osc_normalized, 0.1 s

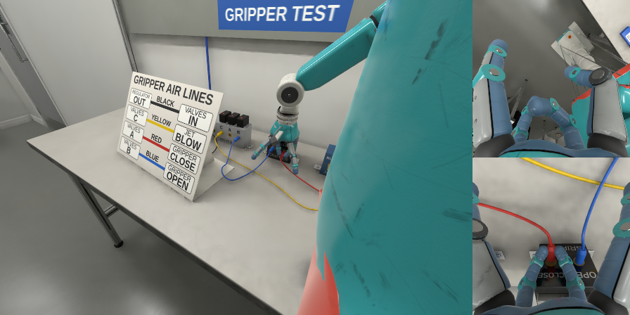R 279 -590 54, 1 -8 -100, 72 -69 6, 96, tips 0 -95 109, 95 0 109, 0 15 126, -14 0 125. L 416 46 600, 0 0 -100, 0 -100 0, 50, tips 0 32 123, 73 0 123, 0 -32 123, 17 0 79. Base. Head -57 35. Camera 123 -74 412, 44 -69 -58, -84 -54 0

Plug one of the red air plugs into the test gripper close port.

[0.000, 0.000, 0.000, 0.000, 0.000, 0.000, -0.52, 0.000, 0.000, 0.000, 0.000, 0.000, 0.000, 0.000, 0.115, 0.032, -0.113, 0.000, 0.031, 0.000, 0.000, 0.000, 0.000, 0.000, 0.000, 0.22, 0.000, 0.000, 0.000, 0.000, 0.000, 0.000, 0.000, 0.000, 0.000, 0.000, 0.000, 0.000, 0.000, 0.000, 0.000, 0.000, 0.000]
